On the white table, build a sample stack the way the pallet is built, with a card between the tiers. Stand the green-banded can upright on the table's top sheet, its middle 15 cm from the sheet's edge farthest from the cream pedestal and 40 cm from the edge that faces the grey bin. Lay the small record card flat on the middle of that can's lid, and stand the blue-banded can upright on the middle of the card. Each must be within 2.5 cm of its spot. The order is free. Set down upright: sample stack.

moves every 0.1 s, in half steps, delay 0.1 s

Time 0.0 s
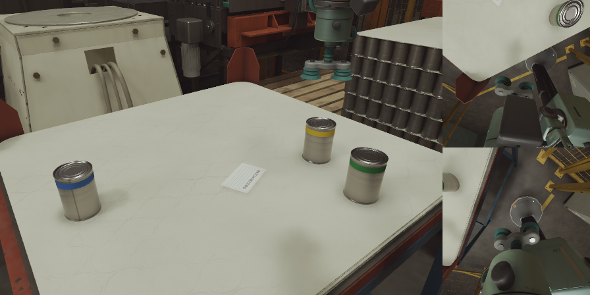C529 R650550368501600500599499487040e709484320 L544538384500600500599500485040e597481332

hold
L511508509
L527520521
L541534535
L552544546
L563552555
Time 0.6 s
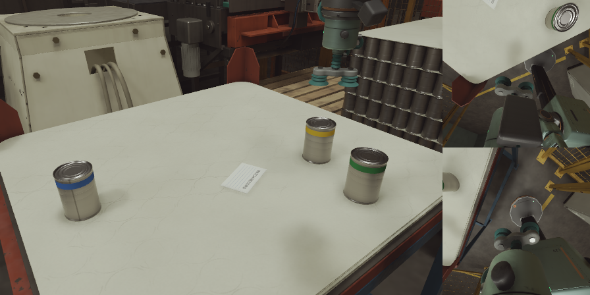C529 R650550368501600500599499487040e709484320 L552545391500600500599500485040e602483337

L570558560
L571562561
L573562563
L571560561
L571560561
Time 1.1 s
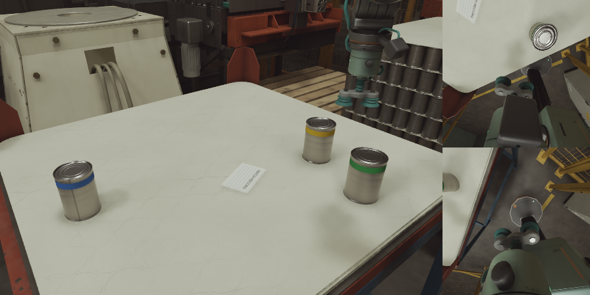C529 R650550368501600500599499487040e709484320 L570561406500600499599500485040e611490346

L568558559
L562552554
L549542544
L538534535
L525520520
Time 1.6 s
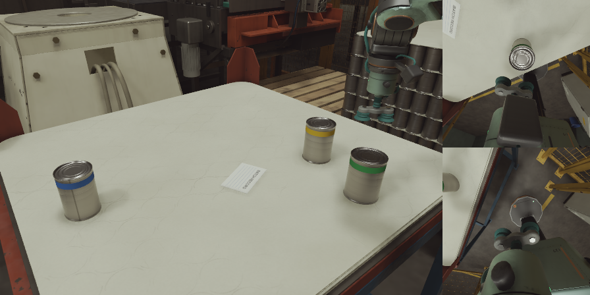C529 R650550368501600500599499487040e709484320 L585574419500600499599500485040e615497354

L511508509
hold
hold
hold
hold
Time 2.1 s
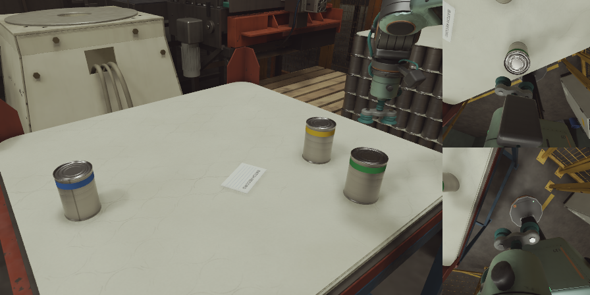C529 R650550368501600500599499487040e709484320 L586575420500600500599500485040e615497355

L500516500
L502534501e515518517
L502552501
L503560502
L502560501
L500554500500500500460
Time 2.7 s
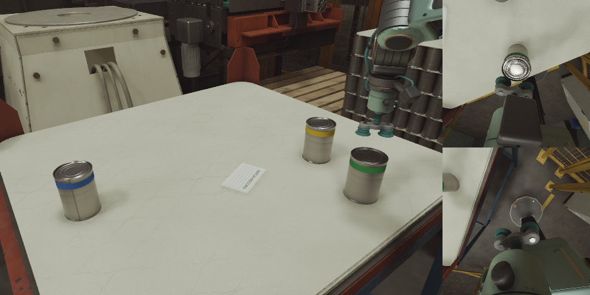C529 R650550368501600500599499487040e709484320 L587586421500600500599500485040e619503360

L500546500
L500536500
L500528500
L501524498
L501514498
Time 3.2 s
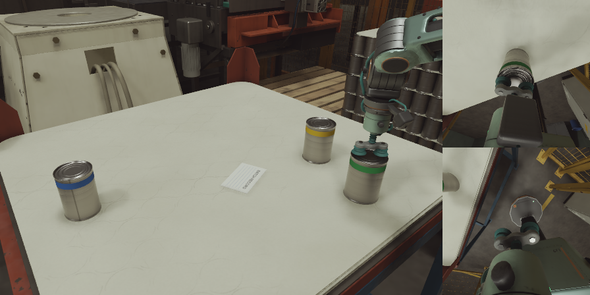C529 R650550368501600500599499487040e709484320 L587596421500600499599500485000e620507364

hold
hold
hold
L500496500
L498484499
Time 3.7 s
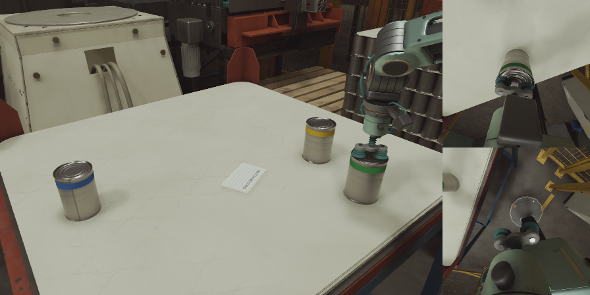C529 R650550368501600500599499487040e709484320 L587596420500600500599500485000e620507364

L494464495
L485446490
L469442478
L455450467
L452466467
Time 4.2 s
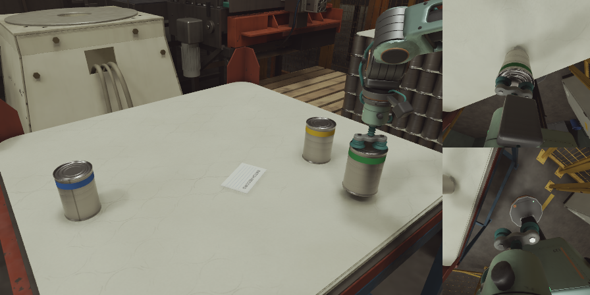C529 R650550368501600500599499487040e709484320 L582587418500600500599500485000e617501359

R500500500 L459480475
L477490487
hold
L501496498
hold
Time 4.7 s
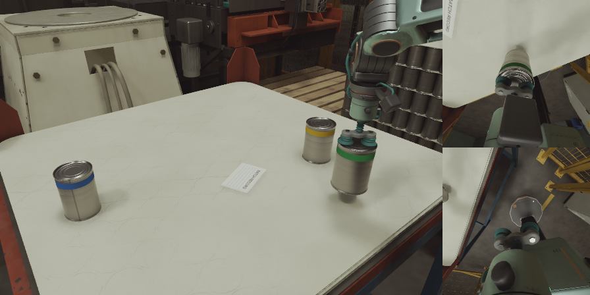C529 R650550369501600500599499487040e709484320 L575584413500600500599500485000e615500358

hold
hold
L498496499
hold
hold
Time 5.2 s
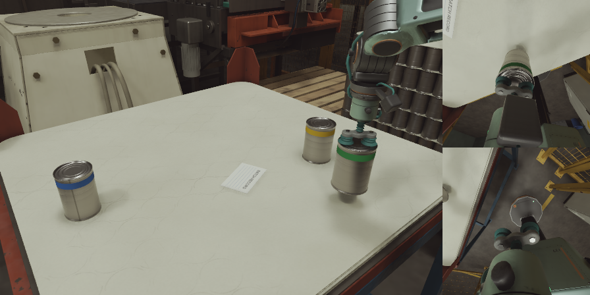C529 R650550368501600500599499487040e709484320 L575584413500600500599500485000e615500358

hold
L483492486
L461490475e492500501
L441492461e483498502
L431494456
L422494451
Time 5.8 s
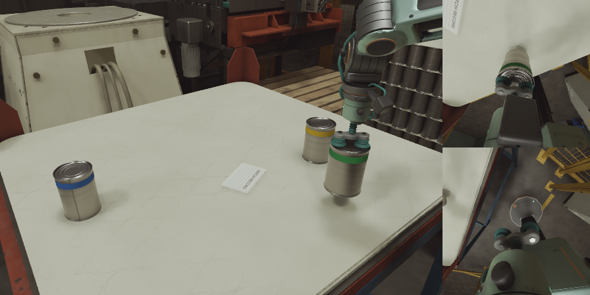C529 R650550368501600500599499487040e709484320 L566583408500600500599500485000e612499358

L417496447
L415498443
L415498443
L414500445
L414502445
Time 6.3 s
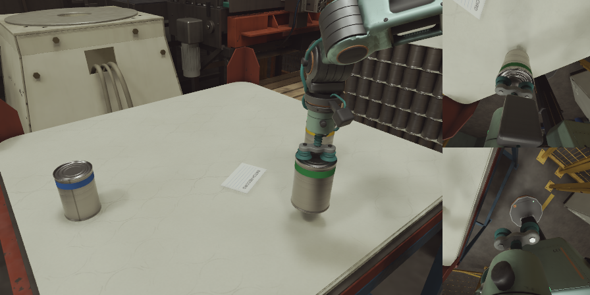C529 R650550368501600500599499487040e709484320 L546583396500600500599500485000e603498359

L415508446
L418516448
L435528459
L455536470
L478538485
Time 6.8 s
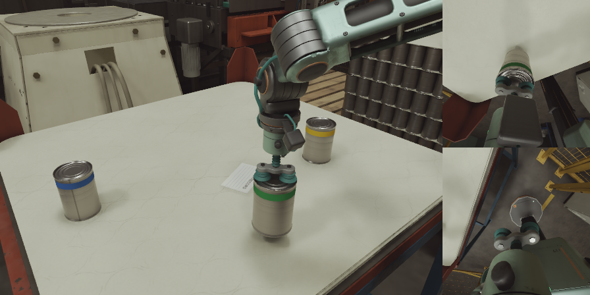C529 R650550368501600500599499487040e709484320 L524588382500600500599500485000e586501361

L494534495
L503524500e498520516
L503516500
L503508500
L501510498500500500530
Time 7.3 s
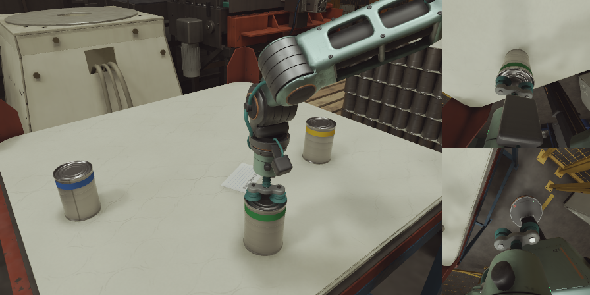C529 R651550368501600500599499487040e709484320 L522596381500600500599500485000e584505364

hold
hold
hold
hold
L500500500
